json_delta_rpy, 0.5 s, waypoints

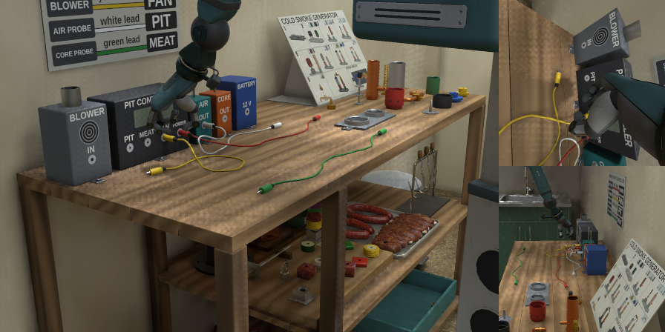R 597 235 873, 20 -33 -92, 56 81 -16, 14, tips 18 26 106, 17 68 108, 7 43 74. Base. Camera -511 832 1192, 78 -55 -30, -58 -81 -2

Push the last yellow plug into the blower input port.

{"arm": {"position": {"x": -11.2, "y": 3.3, "z": -10.1}, "rotation": {"roll": 19.1, "pitch": 6.8, "yaw": -26.6}, "thumb": {"thumb_x": 0.0, "thumb_y": 0.1, "thumb_z": 0.1}, "index": {"index_x": -0.1, "index_y": 0.3, "index_z": 0.0}, "middle": {"middle_x": 0.0, "middle_y": 0.0, "middle_z": -0.5}}}
